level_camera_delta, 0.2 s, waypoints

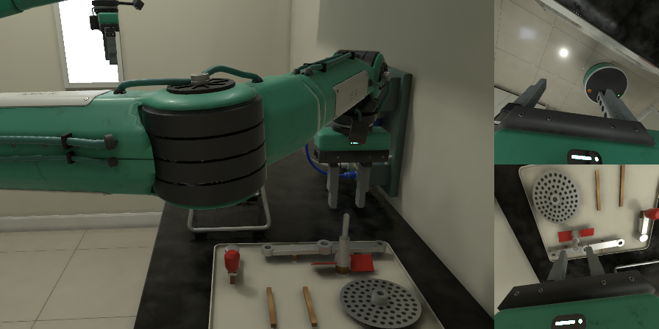R 167 309 683, 0 100 0, -100 0 -5, 35. L -380 141 1270, 0 100 0, 37 0 -93, 110. Base. Camera 453, 0 34 94, 100 0 0

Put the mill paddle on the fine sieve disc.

R500520500500499501500 L500499500500500500500 B500501501
